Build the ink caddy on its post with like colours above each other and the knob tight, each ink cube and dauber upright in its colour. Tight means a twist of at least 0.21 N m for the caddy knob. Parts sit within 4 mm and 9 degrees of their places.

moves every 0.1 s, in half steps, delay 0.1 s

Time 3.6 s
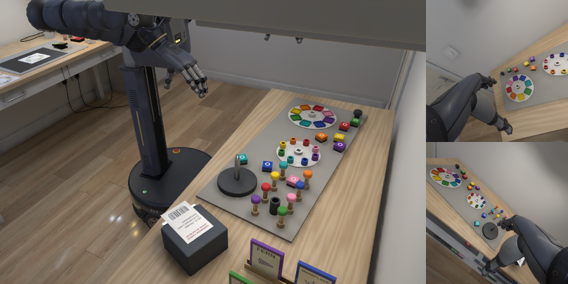C535 R476602462500600500593500464096t515488623i521606624m504606625r487607622l472604602e377555494 L560595542500600500407500536096t515512623i521394624m504394625r487393622l472396602e543560632

hold
B500500498
B500500492
B500500483
B500500474
R496500499 B500500465
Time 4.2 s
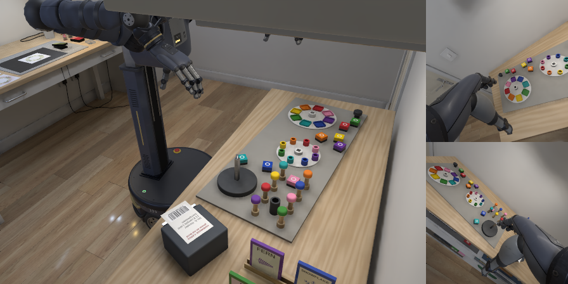C535 R469602461500600500591500460096t515488623i521606624m504606625r487607622l472604602e372555497 L557595537500600500409500540096t515512623i521394624m504394625r487393622l472396602e544560627

L498500498 B500500458
L498500498 B500500451
B500500444
B500500437
R498500498 L498498498 B500500432
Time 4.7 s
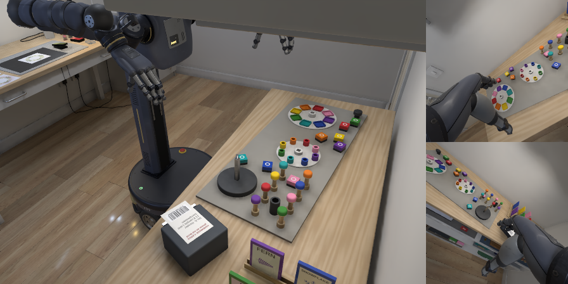C535 R440602456500600500582500443096t515488623i521606624m504606625r487607622l472604602e351555510 L541596514500600500418500557096t515512623i521394624m504394625r487393622l472396602e546560605

B500500428
B500500424
R498498502 B500500420
B500500417
B500500416
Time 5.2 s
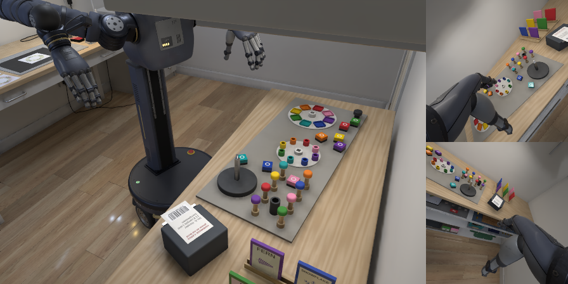C535 R396602460500600500563500422096t515488623i521606624m504606625r487607622l472604602e327555537 L509595487500600500437500578096t515512623i521394624m504394625r487393622l472396602e540560573

B500500416
B500500416
L500500500 B500500417
B500500419
B500500422
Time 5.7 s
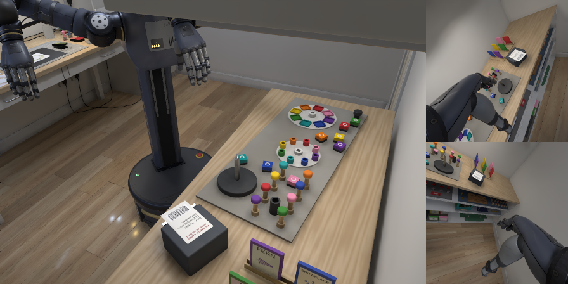C535 R353602478500600500536500407096t515488623i521606624m504606625r487607622l472604602e310555573 L469595470500600500464500593096t515512623i521394624m504394625r487393622l472396602e524560542

B500500425
B500500430
R502500500 L502500502 B500500436
B500500442
B500500449
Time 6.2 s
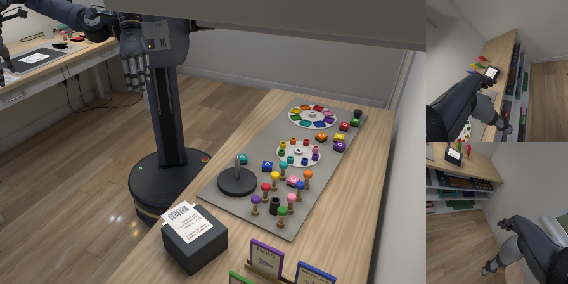C535 R323602502500600500512500401096t515488623i521606624m504606625r487607622l472604602e305555604 L433595465500600500489500599096t515512623i521394624m504394625r487393622l472396602e504560521

B500500456
B500500463
L504500499 B500500471
R504500499 B500500480
B500500489
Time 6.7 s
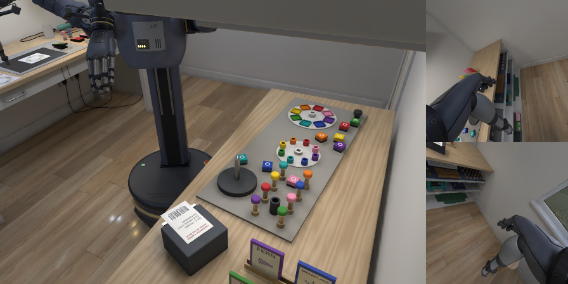C535 R310602517500600500499500400096t515488623i521606624m504606625r487607622l472604602e305555621 L415595466500600500501500600096t515512623i521394624m504394625r487393622l472396602e493560513

R503498497 L504500501 B501500496
B508500500
B518500501
B529500501
B538500500
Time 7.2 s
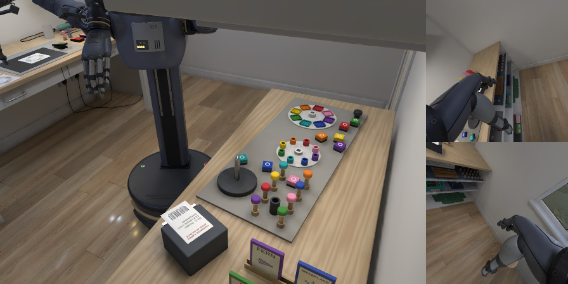C535 R310602511500600500498500400096t515488623i521606624m504606625r487607622l472604602e305555614 L414595460500600500502500600096t515512623i521394624m504394625r487393622l472396602e492560506

B547500500
B555500500
L500500498 B561500500
B565500500
B568500500
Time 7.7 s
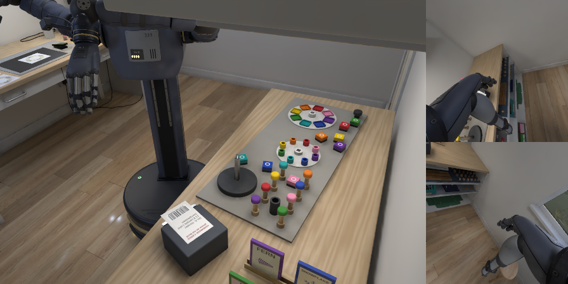C535 R309602481500600500498500400096t515488623i521606624m504606625r487607622l472604602e305555585 L414595430500600500502500600096t515512623i521394624m504394625r487393622l472396602e492560476

B569500500
B568500500
B566500500
B562500500
B556500500
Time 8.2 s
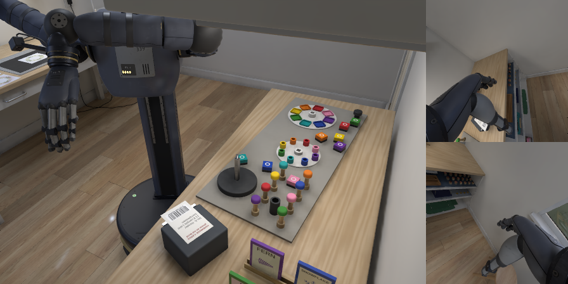C535 R309602445500600500498500400096t515488623i521606624m504606625r487607622l472604602e304555549 L413595394500600500502500600096t515512623i521394624m504394625r487393622l472396602e491560440

B548500500
B540500500
B531500500
B520500500
B509500500
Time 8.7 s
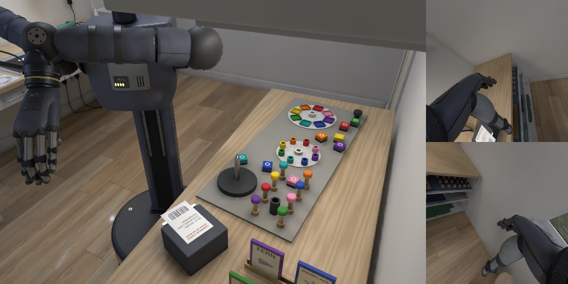C535 R308602425500600500498500400096t515488623i521606624m504606625r487607622l472604602e304555530 L412596374500600500502500600096t515512623i521394624m504394625r487393622l472396602e491560421

B502500504
B500500512
B499500522
R503502495 L505502495 B499500533
B500500542
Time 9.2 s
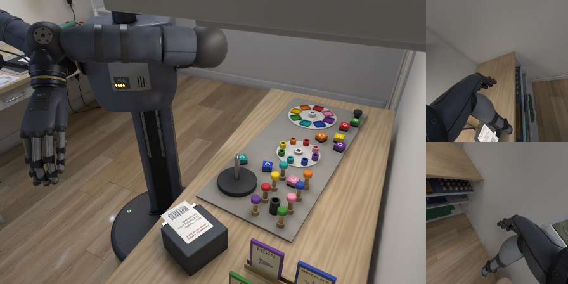C535 R314602419500600500504500400096t515488623i521606624m504606625r487607622l472604602e303555522 L421595374500600500496500600096t515512623i521394624m504394625r487393622l472396602e496560424

B500500551
R502498500 B500500558
R502498500 B500500565
L502500502 B500500571
B500500576
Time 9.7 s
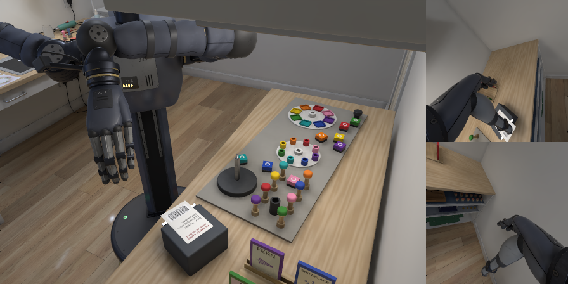C535 R338602395500600500526500403096t515488623i521606624m504606625r487607622l472604602e305555493 L453595375500600500474500597096t515512623i521394624m504394625r487393622l472396602e515560441

B500500580
R502498502 L502498502 B500500582
B500500582
B500500582
B500500581
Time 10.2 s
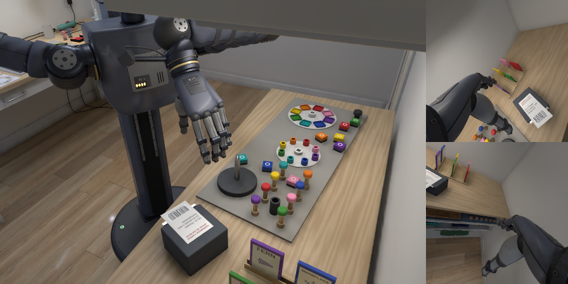C535 R379602373500600500553500415096t515488623i521606624m504606625r487607622l472604602e318555457 L494595388500600500447500585096t515512623i521394624m504394625r487393622l472396602e534560470

B500500578
B500500573
B500500568
L498500500 B500500561
B500500554
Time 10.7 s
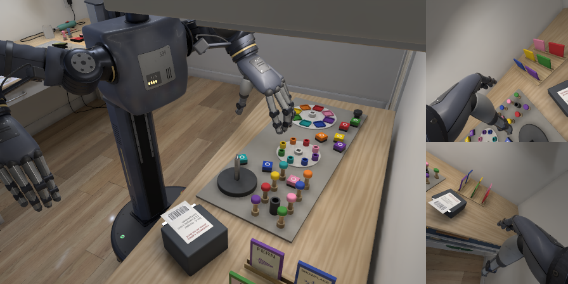C535 R419602365500600500574500432096t515488623i521606624m504606625r487607622l472604602e337555429 L526595409500600500426500568096t515512623i521394624m504394625r487393622l472396602e543560498

R498500500 B500500545
B500500537
L498500498 B500500527
R498500500 B500500517
R496500499 L497500497
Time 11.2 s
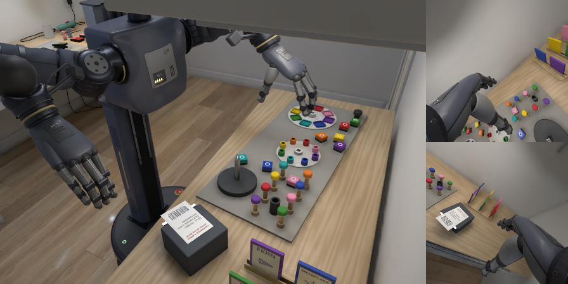C535 R438602364500600500582500442096t515488623i521606624m504606625r487607622l472604602e349555419 L538595422500600500418500558096t515512623i521394624m504394625r487393622l472396602e544560512

hold
hold
hold
hold
hold
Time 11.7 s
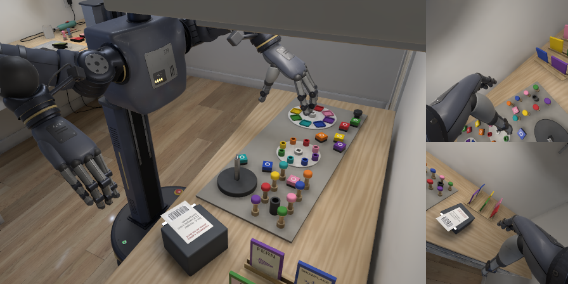C535 R437602364500600500582500442096t515488623i521606624m504606625r487607622l472604602e349555419 L538595421500600500418500558096t515512623i521394624m504394625r487393622l472396602e544560512

L498500500498500502500
L494504499497498507500
L489508498495498513500
L485512497493496522500e508510508
L479516497489494531500e511512512
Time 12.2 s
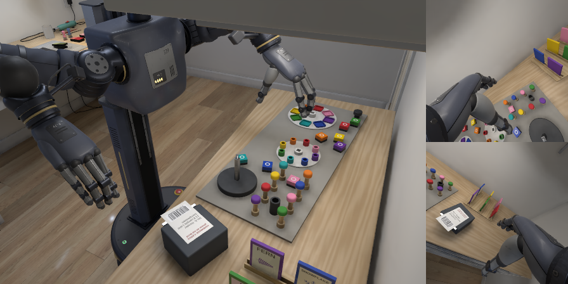C535 R437602364500600500582500442096t515488623i521606624m504606625r487607622l472604602e349555419 L535597421490599497418494557096t515512623i521394624m504394625r487393622l472396602e545562513

L472516496486490538500e516518515
L464514496486488544500e518524516
L460510497483486553500e519526520
L458504497483482561500e520532526
L458494497483476570500e523536528
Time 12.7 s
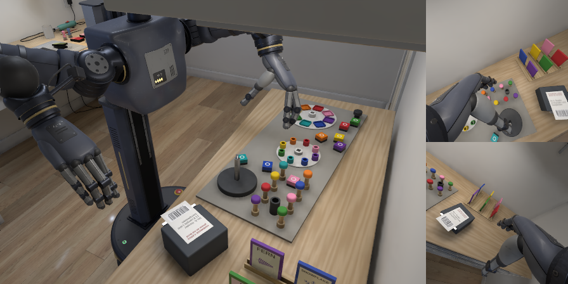C535 R437602364500600500582500442096t515488623i521606624m504606625r487607622l472604602e349556419 L524600419450584480420465549096t515512623i521394624m504394625r487393622l472396602e550568518

L456484498485472577500e523538530
L461472499487470585500e523542536
L471460500489466593500e524548540
L484448504492464600500e522548544
L500436508496462608500e520548551
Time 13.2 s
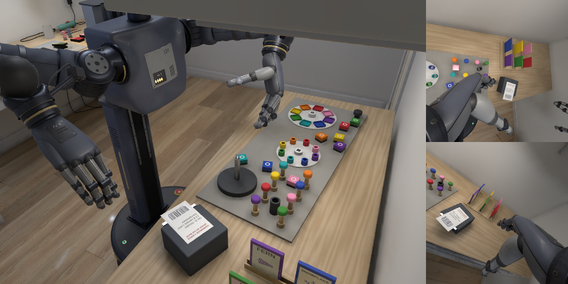C535 R437602364500600500582500442096t515488623i521606624m504606625r487607622l472604602e349555419 L514589418415523452457417536096t515512623i521394624m504394625r487393622l472396602e556579527

L521430512501460613500e518554549
Re500500500 L542426515507458618500e515556554
L566428520510460625500e512552559
L588438527512464631500e508556562
L610444534514466634500
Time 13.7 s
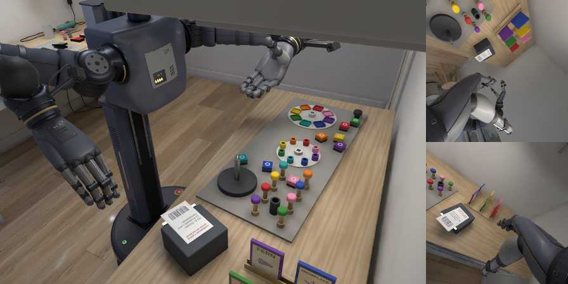C535 R437602364500600500582500442096t515488623i521606624m504606625r487607622l472604602e349555419 L529567421459450423547417529096t515512623i521394624m504394625r487393622l472396602e559592542

L626466541517470636500
L636486549516472640500
L643508558514476642500
L642528566512478643500
L635548571510482641500
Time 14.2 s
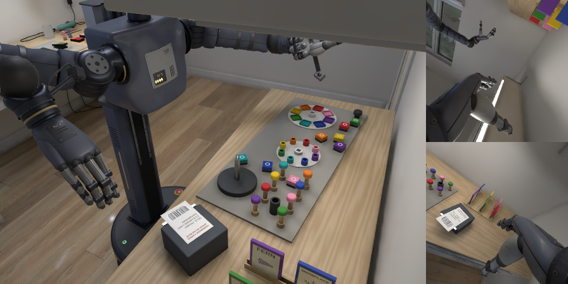C535 R437602364500600500582500442096t515488623i521606624m504606625r487607622l472604602e349556419 L568566434544469416590513542096t515512623i521394624m504394625r487393622l472396602e558605560

L622566577508484642500
L607582580504484641500
L589592582501482637500
L570598582500482633500
L552598582499482628500e474510564
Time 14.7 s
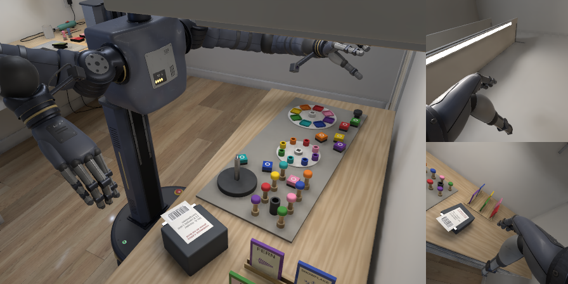C535 R437602364500600500582500442096t515488623i521606624m504606625r487607622l472604602e349556419 L595590455549542423509585552096t515512623i521394624m504394625r487393622l472396602e553609579

L531596583498480624500e473510560
L514594581497478620500e472504558
L499588578499476611500e472494556
L488584581505474601500e471486554
L479576587517474582500e473480553
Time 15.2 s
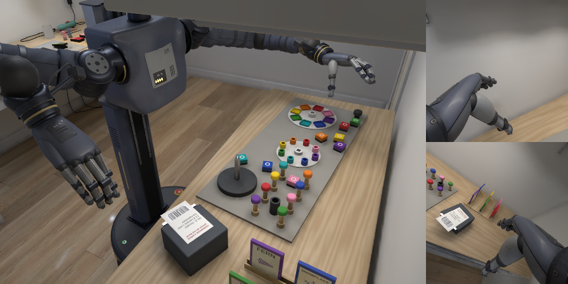C535 R437602364500600500582500442096t515488623i521606624m504606625r487607622l472604602e349555419 L597616477501569428421544542096t515512623i521394624m504394625r487393622l472396602e545609594

L477566589531480554500e476474547
L481550588541490527500e480470539
L487538585548498505500e485468532
L491528584552504492500e485472526
L496518581550508486500
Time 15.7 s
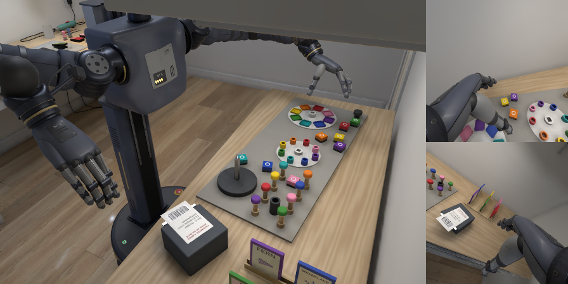C535 R437602364500600500582500442096t515488623i521606624m504606625r487607622l472604602e349556419 L592630502489589457410509542096t515512623i521394624m504394625r487393622l472396602e540602605

L499512576548510485500
L499508568542510486500
L499504560536508488500
L500500551531506491500
L499498539523506495500
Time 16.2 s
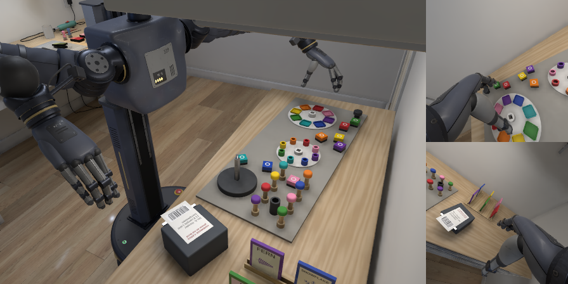C535 R437602364500600500582500442096t515488623i521606624m504606625r487607622l472604602e349555419 L592632521498600492414503550096t515512623i521394624m504394625r487393622l472396602e537596609

L500498529516504496500
L500500516510502498500
L500500508
hold
hold
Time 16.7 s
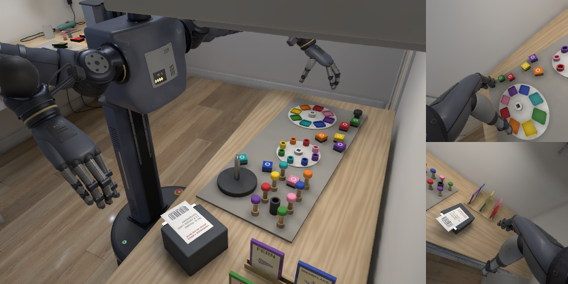C535 R437602364500600500582500442096t515488623i521606624m504606625r487607622l472604602e349555419 L592632525500600500415500552096t515512623i521394624m504394625r487393622l472396602e536595610

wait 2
Li501500500m501500500r500516501l500505503
Li502500500r500544492l502529507
Li502500500m502500500r502562465l507558492
Lr503547448l507558463
Lr502521459l504533452
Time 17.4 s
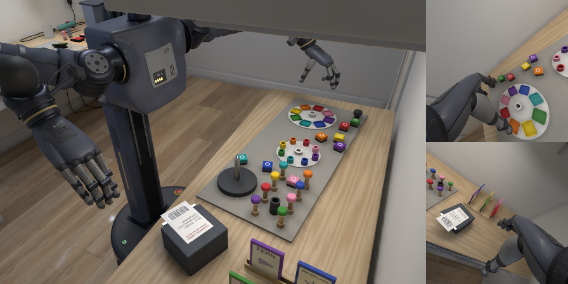C535 R437602364500600500582500442096t515488623i521606624m504606625r487607622l472604602e349555419 L592632525500600500415500552096t515512623i523394624m506394625r489457589l478454594e536595610

Ll501507467
hold
Lr500500498l500499497
Lr500500498
Ri501500500m501500500r500484501l500495502 Lr500500498l500500499
Ri502500500r500456492l502471507 Lr500500498
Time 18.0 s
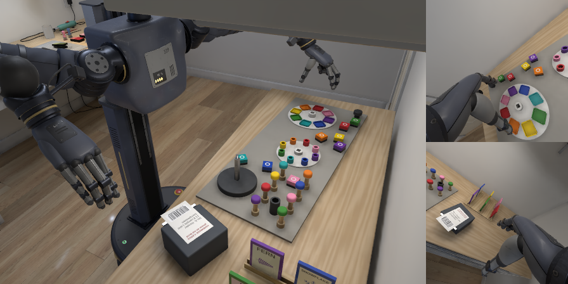C535 R437602364500600500582500442096t515488623i521606624m504606625r487603622l472603603e349555419 L592632525500600500415500552096t515512623i523394624m506394625r490460569l478461560e536595610

Ri502500500m502500500r502438465l506442491 Lr500500498
Rr503453448l507442463
Rr502479458l505468455
Rl501493470 Lr500499499
Rl500501487
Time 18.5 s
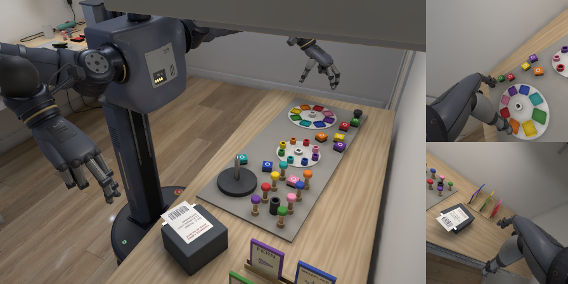C535 R437602364500600500582500442096t515488623i523606624m506606625r490540570l478539565e349555419 L592632525500600500415500552096t515512623i523394624m506394625r490460567l478461560e536595610

Rr500500498
Rr500500498l500501497e497518495
Rr500500498l500500499e493536485
Rr500500498e494546481
Re496544481
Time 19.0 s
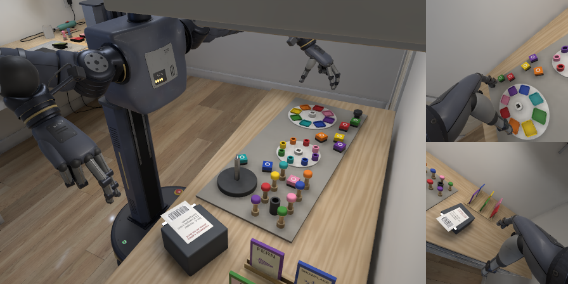C535 R437602364500600500582500442096t515488623i523606624m506606625r490539567l478539560e348561416 L592632525500600500415500552096t515512623i523394624m506394625r490460566l478461560e536595610

Rt500501500i501498501m500499500r500501499e498546482
R503500503t500509501i500488501m500491500
R507502511500498500500t500512501i500486501m500488500e500516492
R517504521500494500500t500514501i500488500m500488500
R528506531500492500500t500511500i500490499m500488500
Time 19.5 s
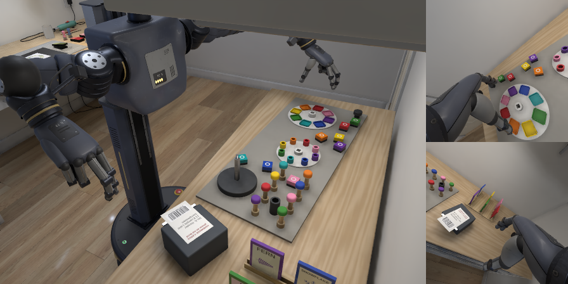C535 R439602366500600500583500444078t515500624i523591626m506595625r490540566l478539560e347568413 L592632525500600500415500552096t515512623i523394624m506394625r490460566l478461560e536595610

R538510542500490500500t500511500i500489500m500488500
R551514552500488500500t500506500i500495500m500490500
R561518562500484500500t500506500i500496500m500495500 L500500500
R567522567500482500500t500505500i500497500r500500499l501500499
R570522570500482500500t501517498i500491499m500493498r500500497l501500498
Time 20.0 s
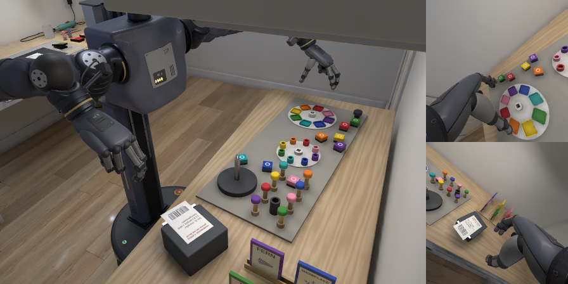C535 R453606381500600500589500454055t515512624i523581625m506582625r490540566l479539560e353572405 L592632525500600500415500552096t515512623i523394624m506394625r490460566l478461560e536595610

R568522573500482500500t500504500i500498500m500497500r500500499l500500499
R568520573500482500500t500497500i500502500m500500501r500500501l500500501
R568518573502480500500m500503501l500500501
R570516572502482500500
R570518574500482500500
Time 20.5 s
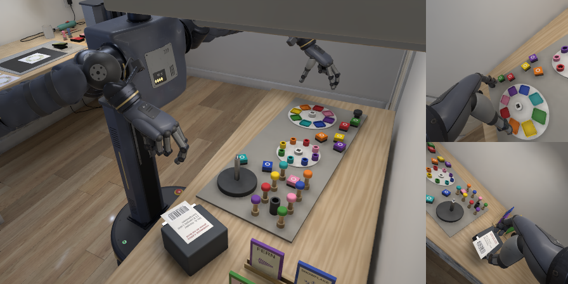C535 R471612400500600501595500470052t515513624i523580625m506581625r490540566l479539560e375592387 L591632525500600500415500552096t515512623i523394624m506394625r490460566l478461560e536595610

R570516574500482500500
R568516571500480500500e619550475
R565518569500480500500
R565522569500482500500
R566526573500482498500
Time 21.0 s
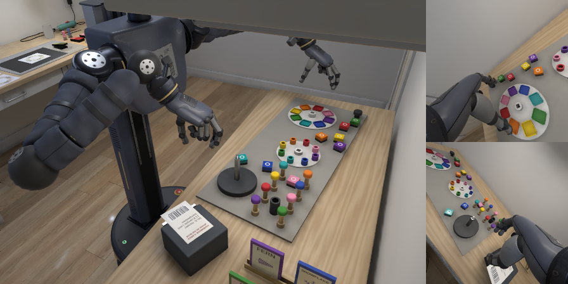C535 R489617419500600500599501487053t515513624i523580625m506581625r490540566l479539560e408607380 L591632525500600500415500552096t515512623i523394624m506394625r490460566l478461560e536595610

R561532576500484498500
R557536577500484500500
R554536574500484500500
R551540570500484500500
R549548571500484498500
